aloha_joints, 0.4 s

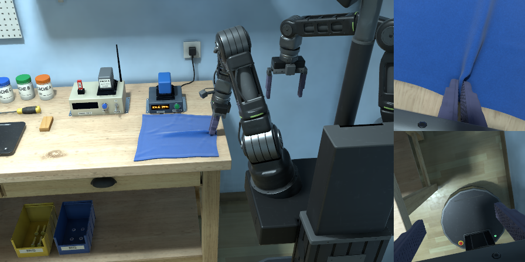R joints -53 21 -12 99 -11 74 46, 389 45 213, 0 0 -100, 0 -100 0, 110. L joints -12 20 -19 119 -37 46 111, 446 307 23, 0 21 -98, 100 0 0, 7. Torso joints 549. Camera -946 477 994, 82 -6 -57, -8 -100 -1
[-0.203, 0.341, -0.328, 2.070, -0.649, 0.800, 1.944, 0.06, -0.926, 0.364, -0.204, 1.732, -0.195, 1.295, 0.802, 1.00, 0.549]

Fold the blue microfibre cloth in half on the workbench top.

[-0.203, 0.341, -0.328, 2.070, -0.650, 0.800, 1.943, 0.36, -0.926, 0.364, -0.204, 1.732, -0.195, 1.295, 0.802, 1.00, 0.549]
